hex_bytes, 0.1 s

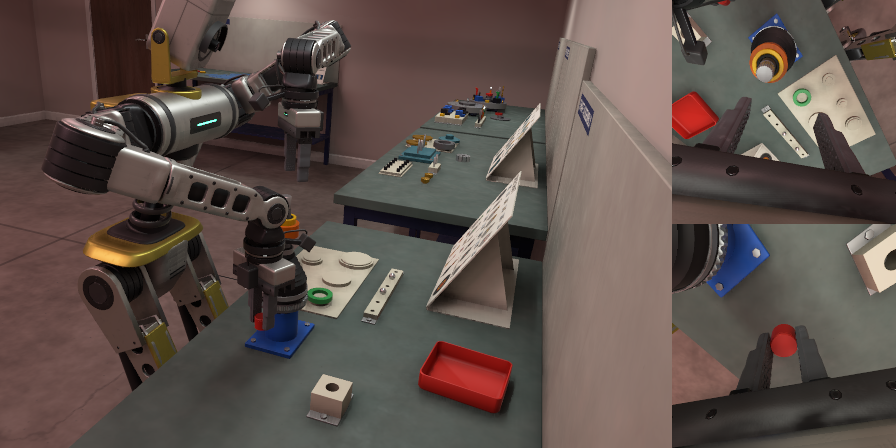R -97 508 849, -1 100 0, 73 1 -68, 25. L -58 280 1020, 0 100 0, -38 0 93, 66. Base. Camera 632, 2 35 94, 100 -7 0

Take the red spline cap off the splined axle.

7DA8168DA8018018EBFF98817AC8927EB7F2714657800800800
